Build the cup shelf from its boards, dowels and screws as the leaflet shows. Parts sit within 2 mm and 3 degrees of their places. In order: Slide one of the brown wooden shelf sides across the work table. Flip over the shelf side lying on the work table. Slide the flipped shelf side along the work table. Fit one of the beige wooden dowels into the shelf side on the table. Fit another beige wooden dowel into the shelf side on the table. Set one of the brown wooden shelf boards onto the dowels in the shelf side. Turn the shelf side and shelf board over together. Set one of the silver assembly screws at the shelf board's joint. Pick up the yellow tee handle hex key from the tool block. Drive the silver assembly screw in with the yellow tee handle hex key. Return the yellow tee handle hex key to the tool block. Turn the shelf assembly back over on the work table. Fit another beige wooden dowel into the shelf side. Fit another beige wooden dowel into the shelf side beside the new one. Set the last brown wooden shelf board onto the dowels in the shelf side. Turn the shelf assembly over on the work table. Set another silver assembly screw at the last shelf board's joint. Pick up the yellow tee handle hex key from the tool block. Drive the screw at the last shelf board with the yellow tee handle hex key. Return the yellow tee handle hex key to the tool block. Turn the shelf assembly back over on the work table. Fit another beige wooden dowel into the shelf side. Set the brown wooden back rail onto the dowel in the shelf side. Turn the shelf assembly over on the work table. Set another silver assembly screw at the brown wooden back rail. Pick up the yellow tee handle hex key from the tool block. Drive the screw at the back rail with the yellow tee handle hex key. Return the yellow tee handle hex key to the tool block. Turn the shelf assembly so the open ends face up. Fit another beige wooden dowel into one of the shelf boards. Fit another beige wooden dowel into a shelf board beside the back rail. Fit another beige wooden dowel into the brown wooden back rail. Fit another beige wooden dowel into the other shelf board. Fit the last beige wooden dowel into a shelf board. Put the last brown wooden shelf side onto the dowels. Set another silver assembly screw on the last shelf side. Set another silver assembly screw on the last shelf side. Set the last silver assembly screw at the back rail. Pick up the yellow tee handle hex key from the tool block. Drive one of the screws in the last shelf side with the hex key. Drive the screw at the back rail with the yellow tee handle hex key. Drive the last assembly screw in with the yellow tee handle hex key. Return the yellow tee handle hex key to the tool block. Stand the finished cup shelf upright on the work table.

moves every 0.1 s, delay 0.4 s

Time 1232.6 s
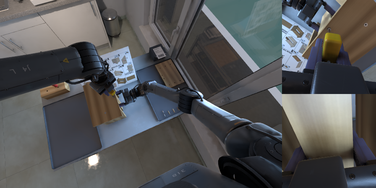C571 R451693303406500465465500594074e553632285 L460643303500600498427499431026e420532255

L502507498501554500500e500505502
L502507498501555500500e500505502
L501507498500555499500
L501507498500555499500e500502501
